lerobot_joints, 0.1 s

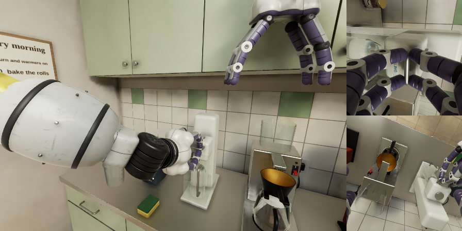R joints 158 27 -126 68 -38 115 136, 574 -353 609, 0 0 -100, 23 97 0, 202, tips 29 -117 235, 29 116 235, -29 116 235, -29 -116 235. L joints 135 11 -121 114 -144 41 113, 754 -166 307, 77 -54 -35, 28 -20 94, 2, tips 29 20 234, 29 -7 232, -29 -9 233, -29 20 234. Torso joints 555. Camera 163 -11 594, 97 -11 -22, -12 -99 0
{"right_j1.pos": 158.0, "right_j2.pos": 27.0, "right_j3.pos": -125.9, "right_j4.pos": 67.6, "right_j5.pos": -37.5, "right_j6.pos": 115.1, "right_j7.pos": 136.1, "right_grip.pos": 100, "right_thumb_x.pos": 29.5, "right_thumb_y.pos": -116.6, "right_thumb_z.pos": 234.7, "right_index_x.pos": 29.5, "right_index_y.pos": 116.4, "right_index_z.pos": 234.7, "right_middle_x.pos": -29.5, "right_middle_y.pos": 116.4, "right_middle_z.pos": 234.7, "right_ring_x.pos": -29.5, "right_ring_y.pos": -116.4, "right_ring_z.pos": 234.7, "left_j1.pos": 135.4, "left_j2.pos": 11.0, "left_j3.pos": -120.5, "left_j4.pos": 113.7, "left_j5.pos": -144.3, "left_j6.pos": 41.3, "left_j7.pos": 112.7, "left_grip.pos": 1, "left_thumb_x.pos": 29.4, "left_thumb_y.pos": 20.4, "left_thumb_z.pos": 233.8, "left_index_x.pos": 29.5, "left_index_y.pos": -7.0, "left_index_z.pos": 232.1, "left_middle_x.pos": -29.5, "left_middle_y.pos": -8.8, "left_middle_z.pos": 232.8, "left_ring_x.pos": -29.5, "left_ring_y.pos": 20.0, "left_ring_z.pos": 234.3, "t1.pos": 555.4}

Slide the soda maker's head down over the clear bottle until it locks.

{"right_j1.pos": 158.0, "right_j2.pos": 27.0, "right_j3.pos": -125.9, "right_j4.pos": 67.5, "right_j5.pos": -37.5, "right_j6.pos": 115.2, "right_j7.pos": 136.1, "right_grip.pos": 100, "right_thumb_x.pos": 29.5, "right_thumb_y.pos": -116.6, "right_thumb_z.pos": 234.7, "right_index_x.pos": 29.5, "right_index_y.pos": 116.3, "right_index_z.pos": 234.7, "right_middle_x.pos": -29.5, "right_middle_y.pos": 116.3, "right_middle_z.pos": 234.7, "right_ring_x.pos": -29.5, "right_ring_y.pos": -116.3, "right_ring_z.pos": 234.7, "left_j1.pos": 135.8, "left_j2.pos": 11.2, "left_j3.pos": -120.6, "left_j4.pos": 113.8, "left_j5.pos": -143.0, "left_j6.pos": 40.4, "left_j7.pos": 112.0, "left_grip.pos": 0, "left_thumb_x.pos": 29.4, "left_thumb_y.pos": 17.9, "left_thumb_z.pos": 232.8, "left_index_x.pos": 29.5, "left_index_y.pos": -4.1, "left_index_z.pos": 230.6, "left_middle_x.pos": -29.5, "left_middle_y.pos": -5.3, "left_middle_z.pos": 231.4, "left_ring_x.pos": -29.5, "left_ring_y.pos": 15.5, "left_ring_z.pos": 232.8, "t1.pos": 555.1}
